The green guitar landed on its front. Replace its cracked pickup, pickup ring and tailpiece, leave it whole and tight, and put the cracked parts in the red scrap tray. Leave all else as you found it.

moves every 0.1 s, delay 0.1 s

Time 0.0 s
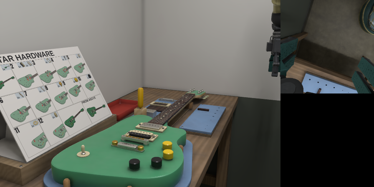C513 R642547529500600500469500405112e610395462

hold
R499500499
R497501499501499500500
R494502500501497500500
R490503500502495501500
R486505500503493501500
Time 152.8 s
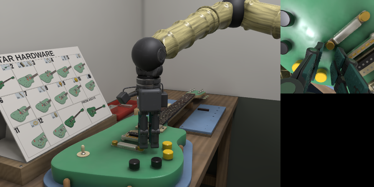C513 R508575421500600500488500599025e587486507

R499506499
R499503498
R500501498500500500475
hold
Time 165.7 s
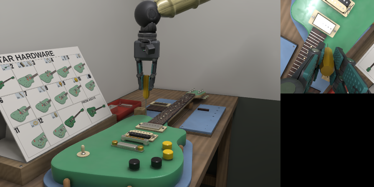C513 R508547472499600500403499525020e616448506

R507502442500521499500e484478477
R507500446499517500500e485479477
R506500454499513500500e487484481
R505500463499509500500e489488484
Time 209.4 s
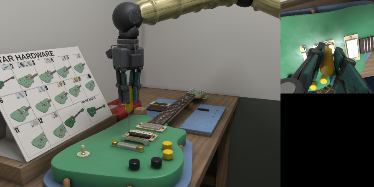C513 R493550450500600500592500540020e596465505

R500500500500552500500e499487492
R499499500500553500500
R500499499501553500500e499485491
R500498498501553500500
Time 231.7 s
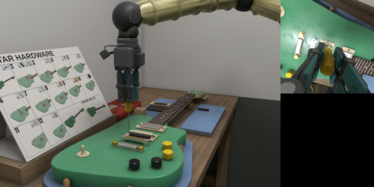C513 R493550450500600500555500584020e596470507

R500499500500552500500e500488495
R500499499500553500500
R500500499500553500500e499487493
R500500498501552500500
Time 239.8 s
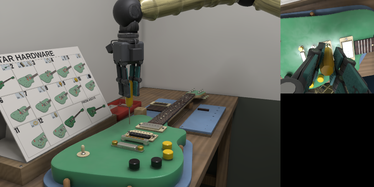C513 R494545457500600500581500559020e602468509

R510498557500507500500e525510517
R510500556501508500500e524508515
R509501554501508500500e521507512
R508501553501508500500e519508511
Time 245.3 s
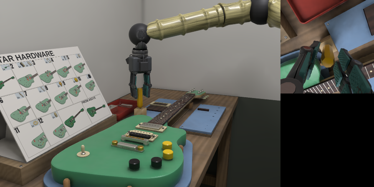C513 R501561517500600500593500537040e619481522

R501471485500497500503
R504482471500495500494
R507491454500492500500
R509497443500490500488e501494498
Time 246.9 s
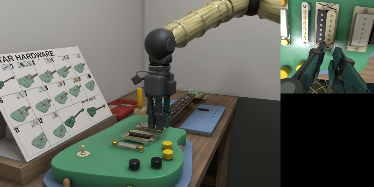C513 R516571439500600500557500582017e603475513

R500507497e497504500
hold
R500500499500501500496
hold
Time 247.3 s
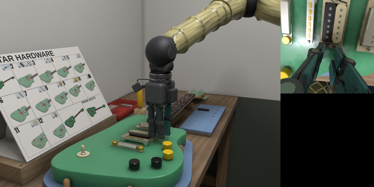C513 R516573438500600500557501582020e602476513

hold
hold
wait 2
R501500501
hold
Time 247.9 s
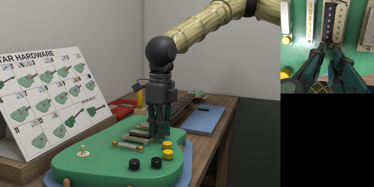C513 R517573438500600500558500582016e602476513

hold
hold
R499505499
R499509499500500500503
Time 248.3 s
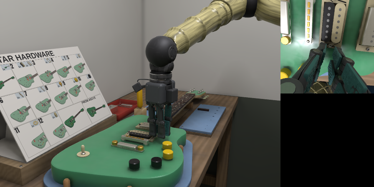C513 R517574438500600500558501582016e602477513

R500508499
R500504499500500500484
hold
hold
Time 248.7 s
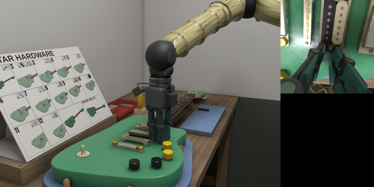C513 R516576438500600500558500582019e601477513

hold
hold
R500499499
R500499499500498500500
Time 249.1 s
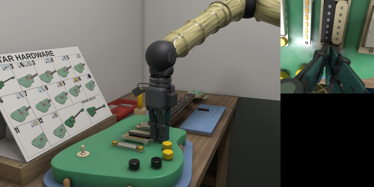C513 R517576438500600500558500582005e601477513

R501499501500490500500
R503499502500481500500e504505504
R503499502500478500500
R502498503500478500500
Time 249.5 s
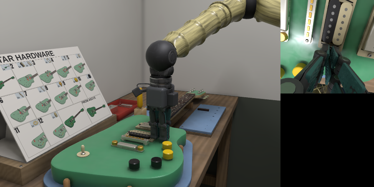C513 R517576439500600500541500591005e602479514

R502497502500483500500
R501497501500489500500e503503502
R501497500500494500500
hold
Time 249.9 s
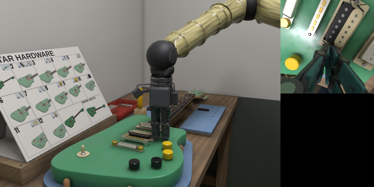C513 R517576440500600499520501598005e603480515

hold
R500493499
R500490499
R501486499
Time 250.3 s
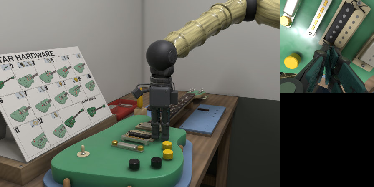C513 R517576440501600499519501598005e603480515

R501479501
R501468506501502502500
R502461514501505502500e520488506
R505461530501510503500e532492512
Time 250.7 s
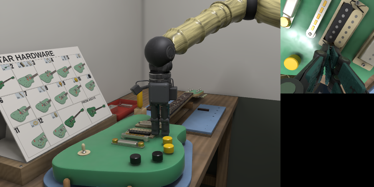C513 R517571442503600499521501598005e606477516

R507459548502515503500e540496515
R508469562503521502500e543500516
R509486565502524502500e543502515
R510496560501525501500e537506512
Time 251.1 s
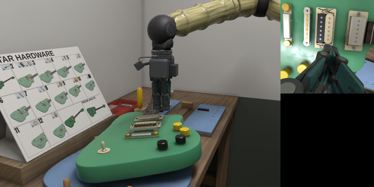C513 R520557462500600499543501590000e624477523

R497499482500494500500e491499497
hold
hold
R500501499
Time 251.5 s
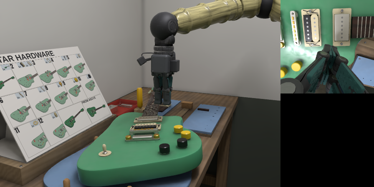C513 R519557462500600499542501591000e621476522

hold
R501502504500502499540
R496504502500508499540
R494505501501515499540
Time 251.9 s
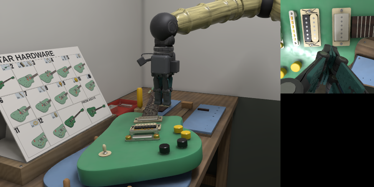C513 R520558463501600499544501590004e621476522

R495507504502520498540
R494508508501523497540e491500497
R492510510501525497540e491501497
R491510509502527498540e490499496
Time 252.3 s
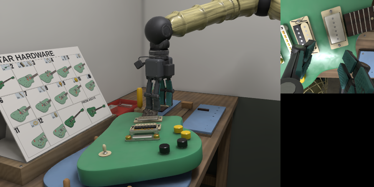C513 R517561465504600500570497571078e617476520

R491509507502528498520e489498495
R491509507502528497500e488499495
R491510509502528497500e489500496
R491510509502527498500e490500496
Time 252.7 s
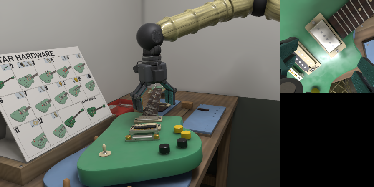C513 R513565469508600500593492535110e612475518

R492510508502525498500e491500496
R493508508501523498500e492501497
R495507506501519498500e494501498
R496506505501515499500
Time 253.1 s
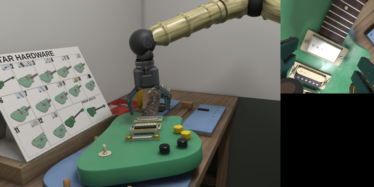C513 R509569472511599498599489499110e608476516

hold
R499499500500502500500
hold
hold
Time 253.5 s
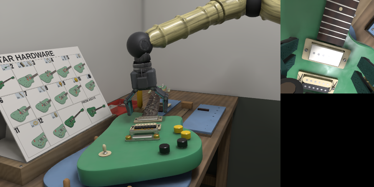C513 R508571473512599498599488488110e608476516

R501503500500499500496
R501506500
R500509500
R499510499500500501500
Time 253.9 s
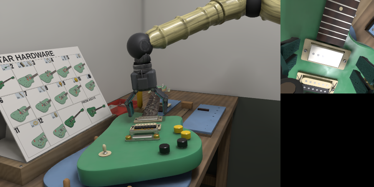C513 R509573473512599498599488489106e607477516

R500509499
R501507499
R500504499
hold
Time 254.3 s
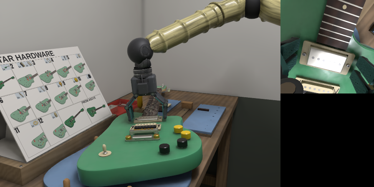C513 R509576473511599498599488489106e607478516

R500500500
R500500500500500500460
R500500500500500500460
R500499499500500500460
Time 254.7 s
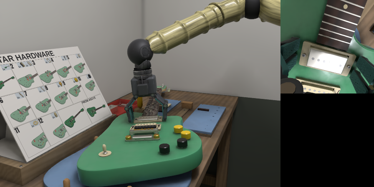C513 R508577473511599498599488489103e607478516

R499500499500500500460
R500500499500500501490
R500500499500500501490
R500500499500500501490
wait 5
R499498499
R499497499
R499496499
R499494499
R499493499
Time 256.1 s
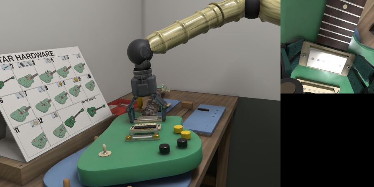C513 R509577473512599498599488489097e607477516

R499492499
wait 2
R498492498
R499491498
R499490499e502500501
R500492499500500501490e503501502
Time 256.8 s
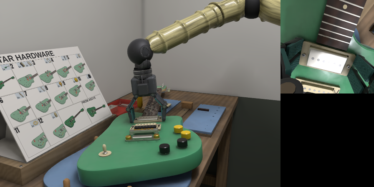C513 R508575474513599497599487489087e606477516

R502496500500500502460
R500500500500500500460
R499502499500500499460
R498502499500500500460
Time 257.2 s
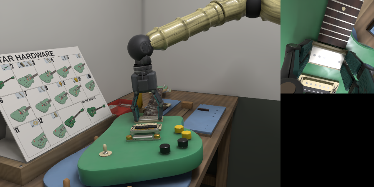C513 R509573473512599497599488489070e607477516

R499502499500500500460
R499502499500500500460
R499500500
hold
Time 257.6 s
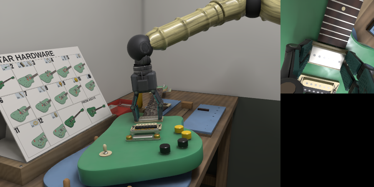C513 R509573473512599498599488489070e607477516

hold
hold
hold
R500500500
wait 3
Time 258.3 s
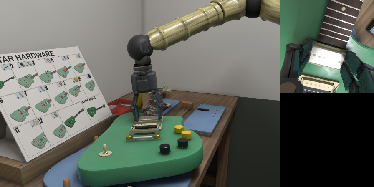C513 R509573474512599497599488489070e608477516

R500500499500500500514
R500500499500500500512
hold
hold
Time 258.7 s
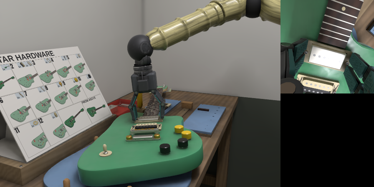C513 R509573474512599497599488489082e608477516

hold
hold
R499492500
R500484501
R505482510500500501503
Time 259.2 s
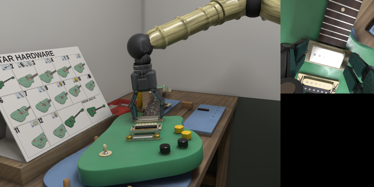C513 R509570474512599497599488489082e608475516

R512486521500500500497
R519493531e527504512
R523499536500500500492e532509515
R524502538e533509514
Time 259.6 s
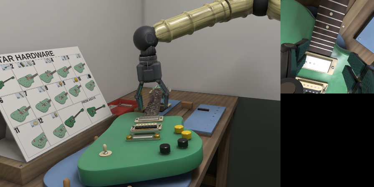C513 R516567486511599497599489489077e620476521

R525501540e533511513
R525499540
R523497541500500500497
R517497544
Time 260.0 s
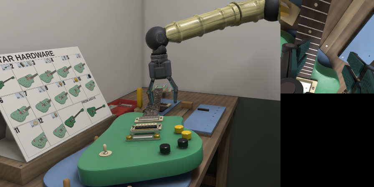C513 R526566505511599497599489489074e634480527

R509499546501500499500e514508505
R498501545e502507502
R491503543e492505500
R484502541
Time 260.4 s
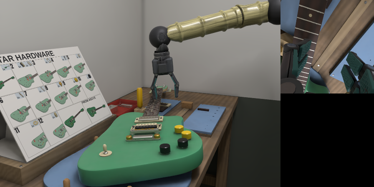C513 R526567525512599497599488489074e637484528

R480502540501500500503
R480503537501500500503
R482502532501500501503
R486501523501500501495
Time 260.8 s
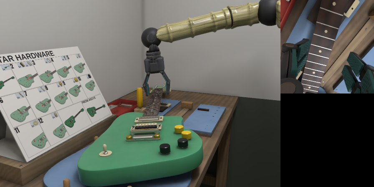C513 R518568541512599496599488489077e627484526

R490500514
R494500505
hold
hold
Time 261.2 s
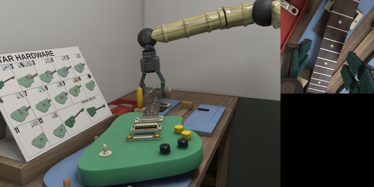C513 R515569545512599497599488489072e624485525

hold
hold
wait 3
R500498499
hold
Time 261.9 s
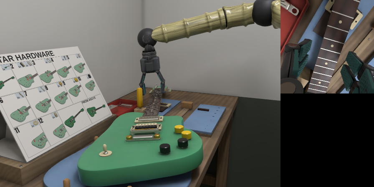C513 R515568545511599497599488489072e624484525

hold
hold
R501504499500500500494
R501508498e501507502
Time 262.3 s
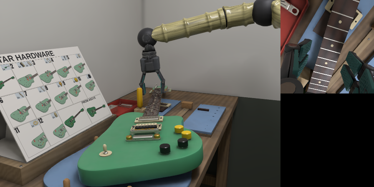C513 R515569545511599497599488489072e624485525

R502511498
R502513498
R502514497
R502514497
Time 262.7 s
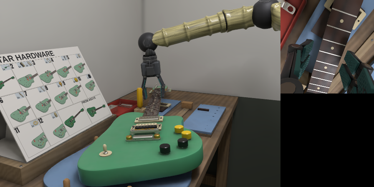C513 R516575545511599497599488489066e624487526

R503512498
R502509499
R501504500
hold
